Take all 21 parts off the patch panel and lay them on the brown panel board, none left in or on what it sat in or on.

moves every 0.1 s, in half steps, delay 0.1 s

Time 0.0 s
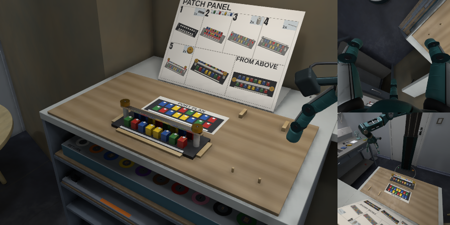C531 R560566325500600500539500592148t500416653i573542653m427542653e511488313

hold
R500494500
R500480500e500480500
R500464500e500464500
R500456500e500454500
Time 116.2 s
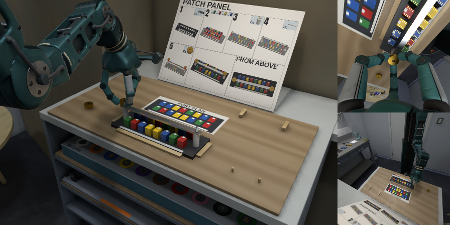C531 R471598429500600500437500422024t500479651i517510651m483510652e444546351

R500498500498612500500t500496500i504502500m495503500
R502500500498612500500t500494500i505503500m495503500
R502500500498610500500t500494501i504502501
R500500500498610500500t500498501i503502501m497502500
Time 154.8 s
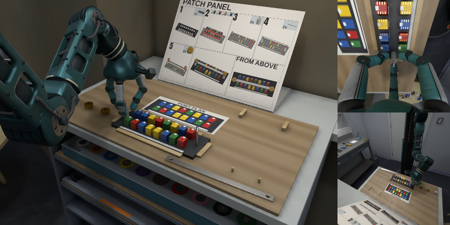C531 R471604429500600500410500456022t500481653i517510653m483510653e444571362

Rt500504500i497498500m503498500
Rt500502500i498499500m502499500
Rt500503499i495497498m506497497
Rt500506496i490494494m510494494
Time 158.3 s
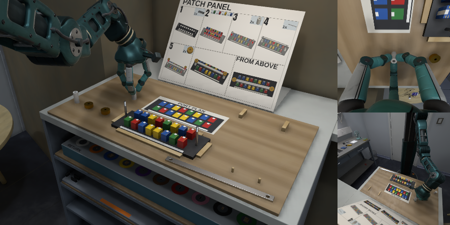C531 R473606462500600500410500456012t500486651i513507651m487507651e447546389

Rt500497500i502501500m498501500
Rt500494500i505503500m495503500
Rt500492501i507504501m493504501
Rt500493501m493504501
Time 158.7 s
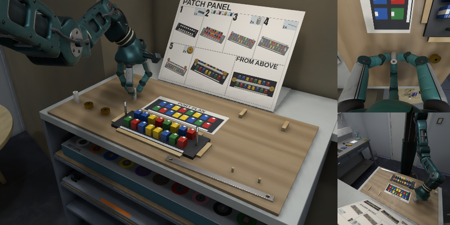C531 R473607462500600500410500456021t500481651i516509651m484509651e447546389

Ri504503501
hold
Rt500499500
R500496500
R500484500
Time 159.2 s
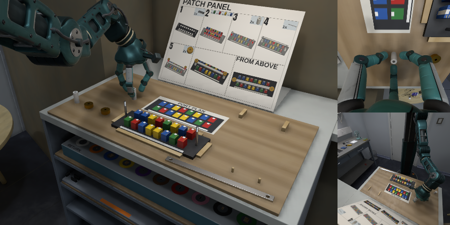C531 R473607462500600500410500456033t500475652i521512652m478512652e447546389

R500470498
R500446490
R501430475
R501438445
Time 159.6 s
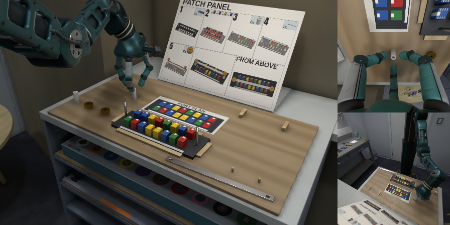C531 R473600461500600500410500456033t500475652i521512652m478513652e447547388

R501458414
R501480398
R502494393
R502508391
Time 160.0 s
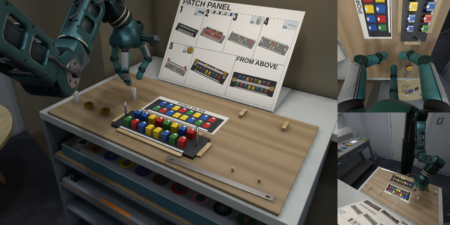C531 R473590446500600501410501456033t500475652i521512652m478513652e446559378

R503520397
R502542420
R502562449
R501568475
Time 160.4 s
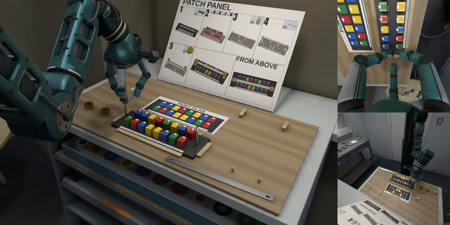C531 R473594425500600501410501456033t500475652i521512652m478513652e445571362

R500560492
R500542500
R500526500
R500512500
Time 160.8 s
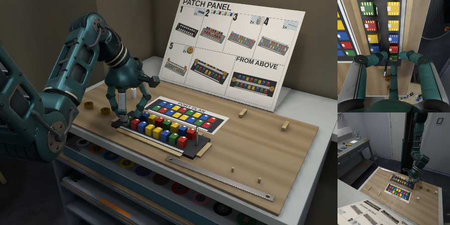C531 R473606422500600500410500456033t500475652i521512652m478513652e444574355

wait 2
Rt500499501
Rt500502500i498499500m502499500
Rt500504500i496498500m504498500
Rt500505500
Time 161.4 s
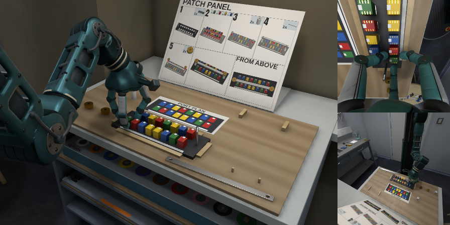C531 R473608422500600500410500456032t500476652i521512652m479512652e444575354

Rt500504500i496498500m504498500
Rt500504500i496498500m504498500
Rt500505498i493496497m506496497
R498500500t500516492i479488487m520489488
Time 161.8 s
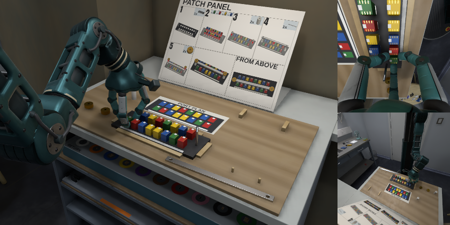C531 R473608422500600500410500456023t500481653i517510653m483510653e444575354

Rt500525485i469482476m529483478
R500498500m524486481
R509498494t500519489i477486484m517490488
R518498488t500516491i479488487m513492491
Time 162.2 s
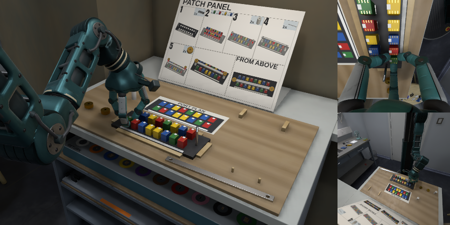C531 R473608422500600500410500456014t500483651i515509651m490506649e444575354

R518498486t500518490i477486485m516491489
Rt500521488i473484481m520489487
R502498498t500526484i469481475m524486482
R491496506t500527483i467480473m526485480
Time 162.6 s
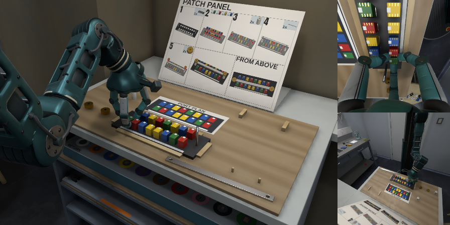C531 R474608421499600501410500455015t500483651i515509651m490506648e444575353

R493492506i467480473
R496488501t500525485i469481476m522487484
R498490500t500522487i473483479m519489487
Rt500519490i477485484m515491491
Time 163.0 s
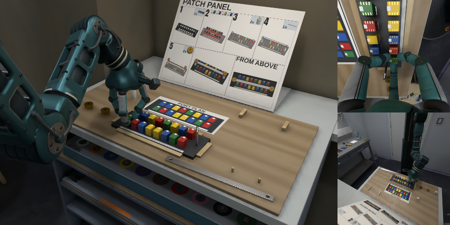C531 R473606421500600500410500456014t500483651i515509651m490506648e444574354

R500498500i477485484
Ri477485483
R500498500t500517491i479486486m513492492
R500486500t500514493i482487489m510494495
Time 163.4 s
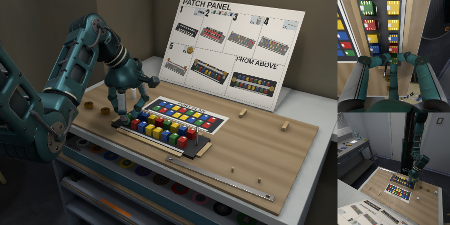C531 R473606421500600500410500456014t500483651i515509651m490506649e444574355

R498472500t500512494i485489490m508495496
R482454504t500511495i487490492m506496497
R462448506t500510495i488490492m505497497
R435464510i489490493m504497498
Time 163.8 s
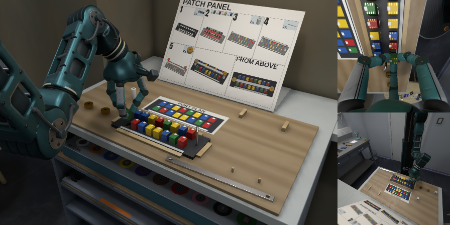C531 R472600422500600500410500456015t500482651i515509652m489506649e444573357

R415488512t500509496i490491494m504497498
R418520511i490491494m503498498
R438544509t500508496i491491494
R468554505i491491494
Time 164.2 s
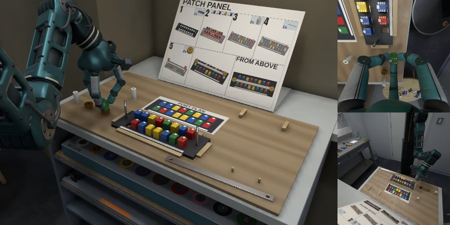C531 R456597424500600500410500456016t500482652i516509652m489507650e438573359

R490550502i491491494m503498499
R498538500i491491494m502498499
R500524500i491491494m502498499
R500510500i491491495m502498499
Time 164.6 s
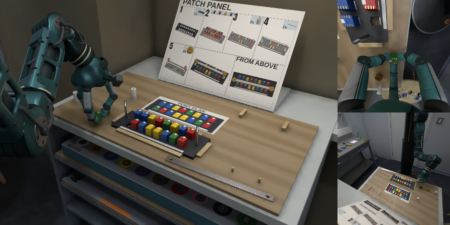C531 R452607425500600500410500456016t500482651i516509651m488507650e436574356

Ri491491495m502498499
Rt500509496i490490494m504497498
R500504500t501511495i488489492m505496497
Rt500508497i491491495m505497498
Rt500503499i497497499m501499500
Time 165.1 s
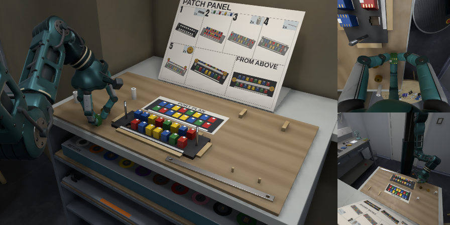C531 R452609425500600500410500456016t500482651i515509651m489506649e436574355

Rt500499500i501500500m499500500
Rt500499500i501501500m498501500
Rt500498500i502501500m498501500
Rt500498500i502501500m497502500
Rt500497500i503502500
